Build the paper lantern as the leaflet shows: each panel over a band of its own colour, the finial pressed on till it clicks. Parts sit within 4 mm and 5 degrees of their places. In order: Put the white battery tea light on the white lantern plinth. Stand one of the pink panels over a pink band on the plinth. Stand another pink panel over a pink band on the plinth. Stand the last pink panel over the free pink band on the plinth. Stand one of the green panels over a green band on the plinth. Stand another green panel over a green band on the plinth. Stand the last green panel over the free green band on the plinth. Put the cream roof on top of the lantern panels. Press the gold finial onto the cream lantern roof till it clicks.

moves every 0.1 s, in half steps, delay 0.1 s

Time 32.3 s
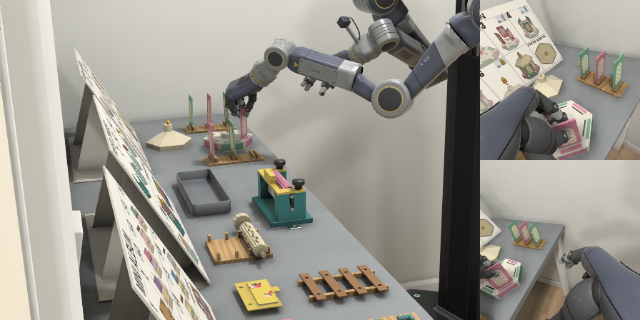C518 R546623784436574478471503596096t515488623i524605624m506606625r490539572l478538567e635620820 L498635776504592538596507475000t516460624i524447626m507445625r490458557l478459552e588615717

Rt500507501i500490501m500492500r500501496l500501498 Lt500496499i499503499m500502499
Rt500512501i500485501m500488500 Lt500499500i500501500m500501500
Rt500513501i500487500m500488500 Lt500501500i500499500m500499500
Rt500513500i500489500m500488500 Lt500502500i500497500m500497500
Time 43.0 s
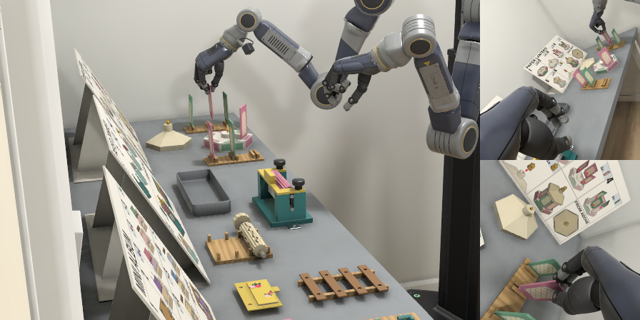C518 R473629822491594532404500472000t515539625i524553626m506553626r490541558l478541553e558630810 L552607681471594517581534451016t515469625i523437626m507438625r490460566l479461559e616631686

R512494477499464502500
R515492476498464499500
R514494478498464499500
R513494475497462501500
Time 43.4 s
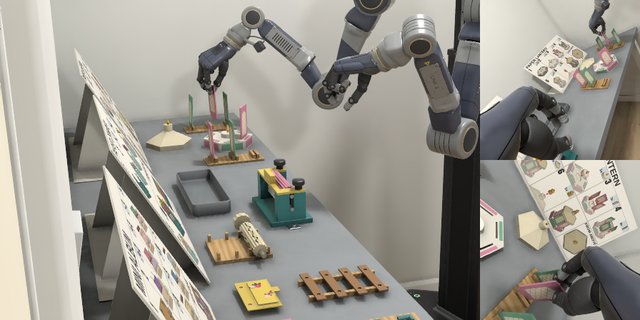C518 R476628817482594528414499449000t515539624i524553626m506552626r490541558l478541552e560631812 L552607681471594517581534451016t515469625i523437626m507438625r490460566l479461559e616631686

R513494475497462501500
R514494478499464502500
R514494478500464500500
R513494475498462499500
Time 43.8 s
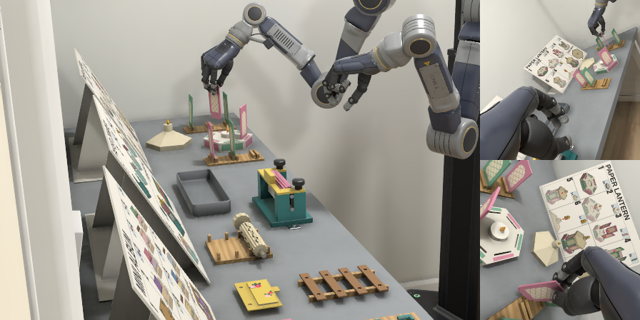C518 R478627812474594521432498426000t515539624i524553626m506552626r490541558l478541552e560630813 L552607681471594517581534451016t515469625i523437626m507438625r490460566l479461559e616631686

R513496475498462499500
R512496477499464502500
R512496477499464502500
R513496475498462499500
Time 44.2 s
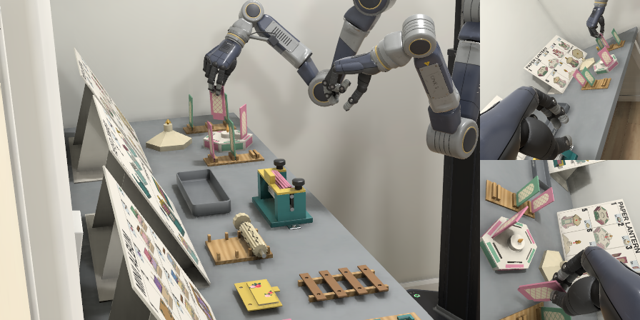C518 R480626806469594512456497410000t515539624i524553626m506552626r490541558l478541552e558629815 L552607681471594517581534451016t515469625i523437626m507438625r490460566l479461559e616631686

R513498475498462499500
R511498476497462501500
R511498476497462501500
R513500475500464500500
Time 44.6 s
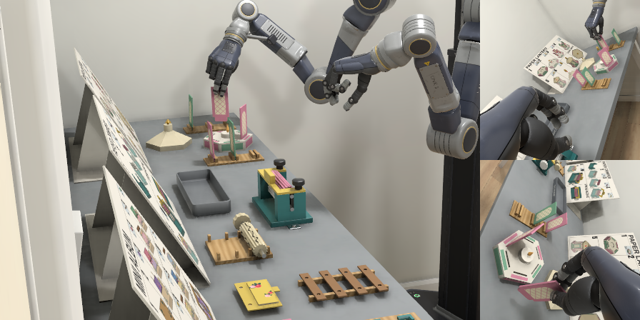C518 R482626800466594502485496401000t515539624i524553626m506552626r490541558l478541552e555627816 L552607681471594517581534451016t515469625i523437626m507438625r490460566l479461559e616631686

R513502475500464500500e488488515
R511504476498464499500e491486526
R509506482498470499500e494488528
R507508487499480502500e500492519
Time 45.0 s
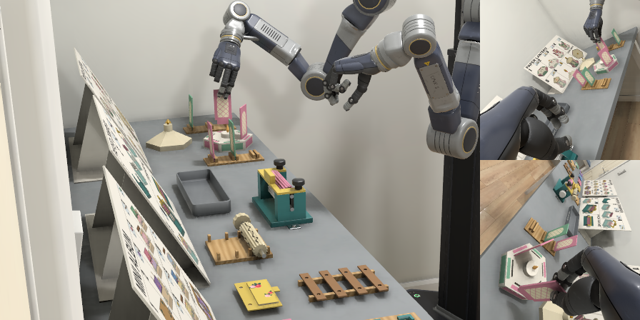C518 R484627794467594492513496401000t515539624i524553626m506552626r490541558l478541552e552625820 L552607681471594517581534451016t515469625i523437626m507438625r490460566l479461559e616631686

R505508493499490502500e502496511
R506506496500494500500e501498509
R505504498500496500500e500498511
R503502499500496500500e500496511
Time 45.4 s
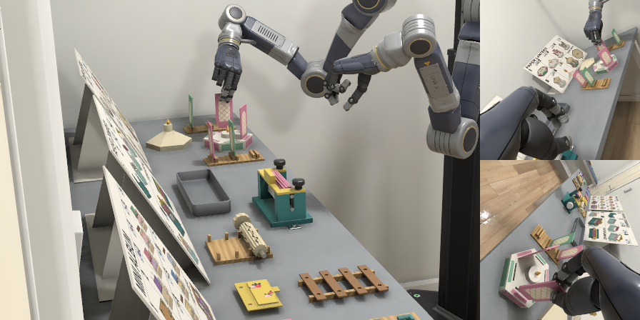C518 R485629792468594488524496403000t515539624i524553626m506552626r490541558l478541552e553624823 L552607681471594517581534451016t515469625i523437626m507438625r490460566l479461559e616631686

R503502499e502496507
hold
hold
hold
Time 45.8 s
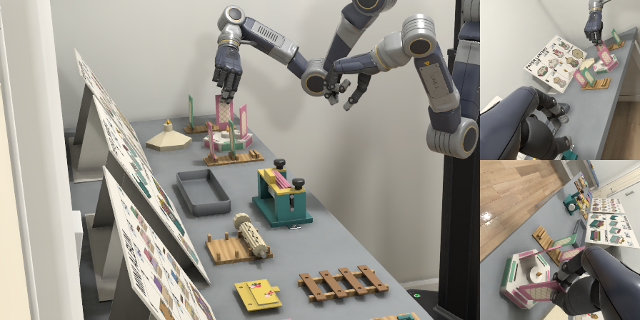C518 R485629792468594487525496403000t515539624i524553626m506552626r490541558l478541552e553623825 L552607681471594517581534451016t515469625i523437626m507438625r490460566l479461559e616631686

hold
R502500501498500499500
R500502500
R501502498497502501500
R503502499497502501500
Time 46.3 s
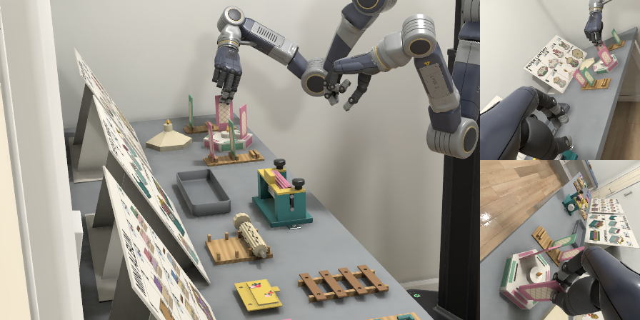C518 R485630792468594486525494403000t515539624i524553626m506552626r490541558l478541552e553623825 L552607681471594517581534451016t515469625i523437626m507438625r490460566l479461559e616631686

R503502499
R501504498
R503506499
R503508499
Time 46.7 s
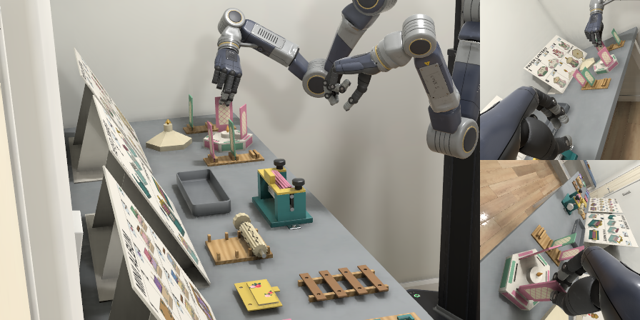C518 R485631791468594486524494403000t515539624i524553626m506552626r490541558l478541552e554624824 L552607681471594517581534451016t515469625i523437626m507438625r490460566l479461559e616631686

R503508499
R502506501
R502506501
R502508501
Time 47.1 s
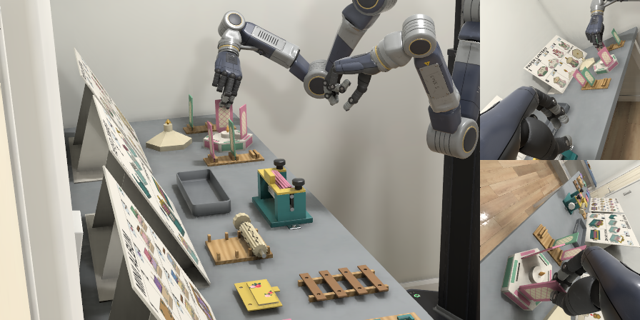C518 R485633791468594486525494403000t515539624i524553626m506552626r490541558l478541552e555625824 L552607681471594517581534451016t515469625i523437626m507438625r490460566l479461559e616631686

R503508499
R503506499
hold
hold
Rt500504499i499497499m500498499
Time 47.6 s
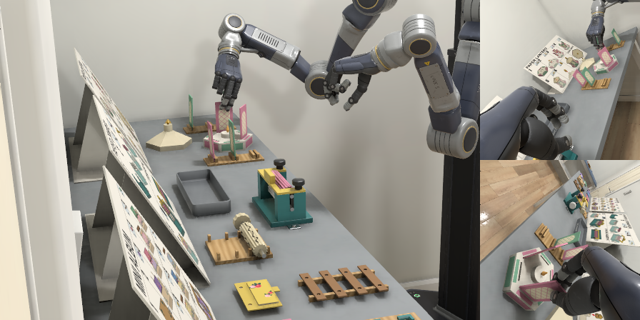C518 R485634791468594486524494403000t514538625i524553626m506552626r490541558l478541552e556625823 L552607681471594517581534451016t515469625i523437626m507438625r490460566l479461559e616631686

Rt501500500i500501500m500499500
Rt500498500i500502500m500502500
Rt500497500i500503500m500503500
Rt500497500i500504500m500504500
Rt500493500i500509500m500509500r500500502l500500501
Rt500496500i500507500l501498503
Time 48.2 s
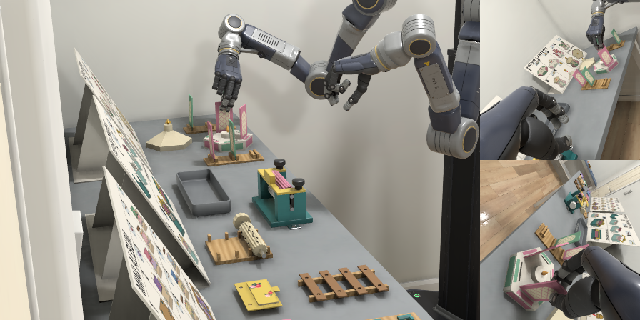C518 R485635791468594486525494403006t514535625i524557626m506556626r490541558l478541552e556625823 L552607681471594517581534451016t515469625i523437626m507438625r490460566l479461559e616631686

Rr500499506l500499503
Rl501498503
Rr500499504l501498503
R503494499r500500502l501499503
